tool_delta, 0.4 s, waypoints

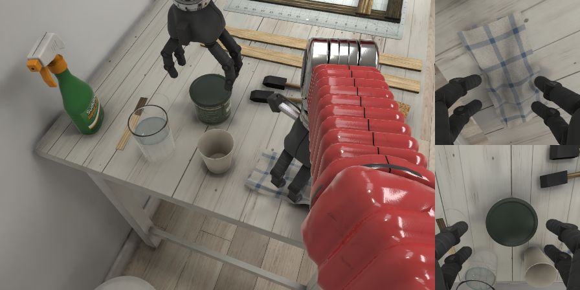R -61 438 471, 0 100 0, 93 0 -37, 97, tips 18 -57 147, 18 56 147, -18 57 147, -18 -57 147. L 113 504 277, 0 100 0, 74 0 67, 65, tips 18 41 147, 18 -40 147, -18 -42 147, -18 40 146. Camera 561, -6 82 56, 100 8 0

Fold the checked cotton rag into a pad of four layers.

R501500500501500500501t500500500i500500500m500500500r500500500 L500500502500500534491t500497500i500503500m500504500r500497500
